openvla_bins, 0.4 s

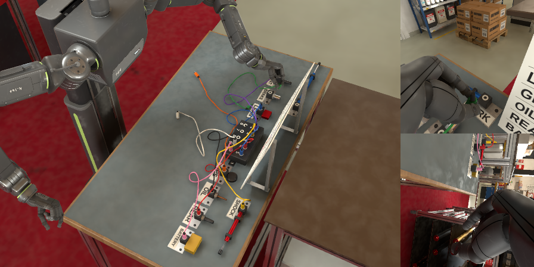R -467 292 1396, 16 98 12, 98 -17 10, 12, tips 13 22 105, 13 57 105, 6 36 62, -8 34 56, -18 33 50. L 313 -196 1731, 35 87 35, -81 47 -35, 2, tips 12 -29 105, 14 -50 106, 6 -37 55, -8 -35 49, -18 -34 45. Base. Camera 1381, -3 -63 -78

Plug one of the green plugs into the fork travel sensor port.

128 129 130 128 128 128 40 128 128 128 128 128 128 128 128 128 128 128 128 128 128 128 160 138 145 111 110 79 0 128 128 128 128 128 128 128 128 128 128 128 128 128 128 128 128 128 128
